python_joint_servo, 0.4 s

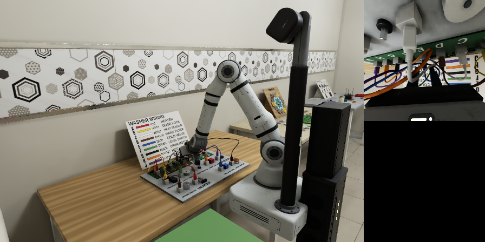R joints -28 25 138 -122 43 161, 537 112 893, 76 -24 -60, 28 96 -3, 26. Torso joints 455. Base. Camera -384 958 1415, 72 -65 -25, -68 -73 -3
arm.servo_j([-0.496, 0.440, 2.409, -2.131, 0.748, 2.801])
arm.gripper.move(0.026)
torso.move(0.455)
base.move(0.000, 0.000, 0.000)

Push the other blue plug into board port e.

arm.servo_j([-0.540, 0.226, 2.324, -1.370, 0.613, 2.036])
